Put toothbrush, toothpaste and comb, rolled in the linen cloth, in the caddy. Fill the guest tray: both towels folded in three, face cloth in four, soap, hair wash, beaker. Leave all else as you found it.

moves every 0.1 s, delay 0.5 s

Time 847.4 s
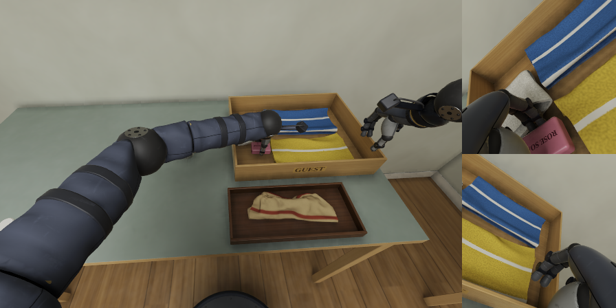C548 R597594355499600500510501599040t515520624i524574625m507575625r490540566l479539559e639552263 L528632383499600500501500400040t515483625i523428625m506428625r490457556l478459551e457570320 E500549

L500500499
L500501499
L499502500
L499503500
L500504500
L500505500
L500504500
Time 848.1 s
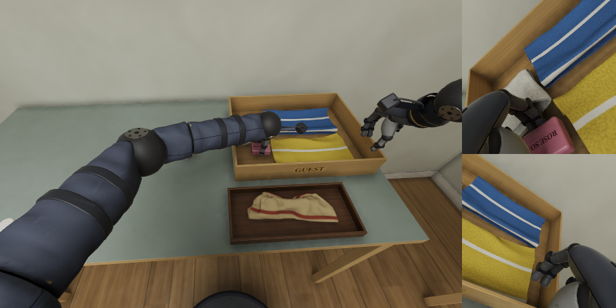C548 R597594355499600500510501599040t515520624i524574625m507575625r490540566l479539559e638552263 L528633383499600501501501400040t515483625i523428625m506428625r490457556l478459551e457571320 E500549

L500503499
L500502499
L500502499
Lt501482497m500508498
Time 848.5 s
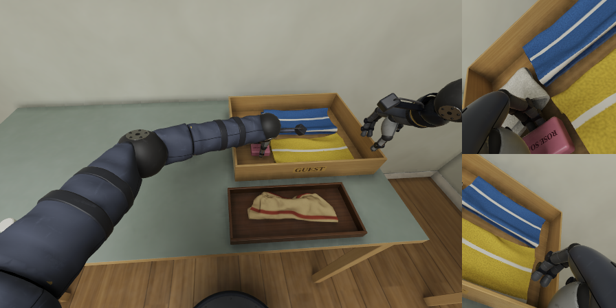C548 R597594355499600500510501599040t515520624i524574625m507575625r490540566l479539559e639552263 L528634383499600500501501400040t515483625i523428625m506428625r490457556l478459551e457572319 E500549

hold
hold
Lt500491499i499505499m500504499
Lt501500500i500500501m499500500
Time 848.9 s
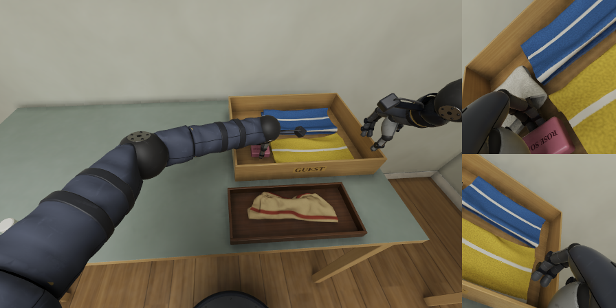C548 R597594355499600500510501599040t515520624i524574625m507575625r490540566l479539559e639552263 L528636383499600501501501400040t515483625i523428625m506428625r490457556l478459551e457572319 E500549

Lt500501500i500498500m500498500
Lt500502500i500497500m500497500
Lt500503500i500496500m500496500
Lt500507500i500492500m500492500r500501502l500501502
Lt500504500r500500504l500501504
Lr500501504l500501503
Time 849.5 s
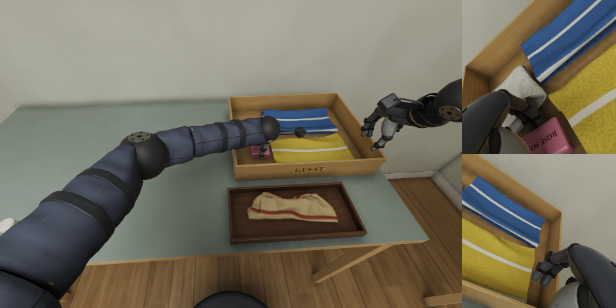C548 R597594355499600500510501599040t515520624i524574625m507575625r490540566l479539559e639552263 L528636382499600501501501400041t515484625i523427625m506427626r490457556l478459551e457573319 E500549

Lt500499500r500502506l501501505
Lr500502505
Lr500500503l501501504
Lr500500502l500500502
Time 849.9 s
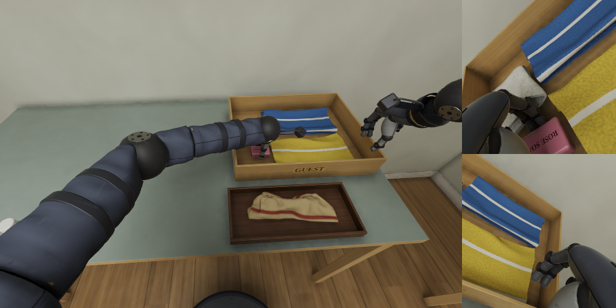C548 R597594355499600500510501599040t515520624i524574625m507575625r490540566l479539559e639552263 L528636383499600501501501400054t515489625i523420626m506420626r490458557l478459552e457572319 E500549

Lr500500502
hold
hold
hold
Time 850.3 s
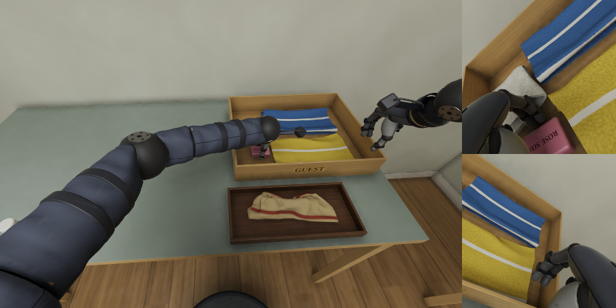C548 R597594355499600500510501599040t515520624i524574625m507575625r490540566l479539559e639552263 L528636383499600501501501400056t515489625i523418626m506417626r490459564l479461558e457572319 E500549

L499498500
L499496501
L500494501
L500490500
L500486500
L499483500
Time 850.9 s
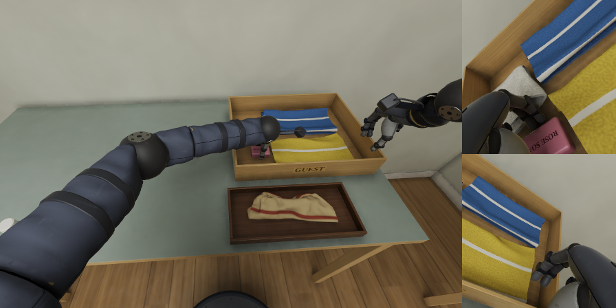C548 R597594355499600500510501599040t515520624i524574625m507575625r490540566l479539559e638552263 L528636382499600501501501400056t515489625i523418626m506417626r490459566l478461559e457572319 E500549

L499481500
L497476498e493485504
L496471496
L493467493
